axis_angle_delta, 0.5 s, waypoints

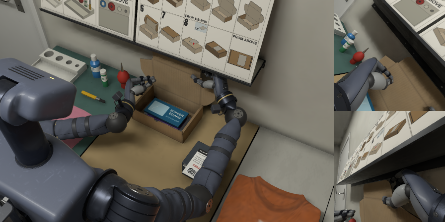R 678 -82 244, 19 96 -19, 65 3 76, 22, tips 15 21 125, 15 73 125, 6 43 74, -10 40 66, -21 39 59. L 616 67 177, 87 -50 0, -50 -87 0, 0, tips 14 -44 124, 17 -52 125, 7 -44 64, -10 -41 57, -22 -41 52. Base. Camera -189 -482 1135, 56 34 -76, 50 -87 -2

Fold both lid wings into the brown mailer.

right position: 0.0 0.0 0.0; gripper: 2.2; thumb: 0.1 0.0 0.0; index: 0.0 0.0 0.0; middle: -0.1 0.0 -0.1; ring: 0.0 0.0 0.0; little: 0.0 0.0 0.0
left position: 3.8 -2.0 -0.4; rotation: -0.01 -0.07 1.00 0.5; thumb: 0.3 -2.0 -0.9; index: 0.4 2.0 -1.0; middle: 0.0 0.0 -0.1; ring: 0.0 -0.2 -0.1; little: 0.0 0.0 0.0
base: 0.0 0.0 0.0
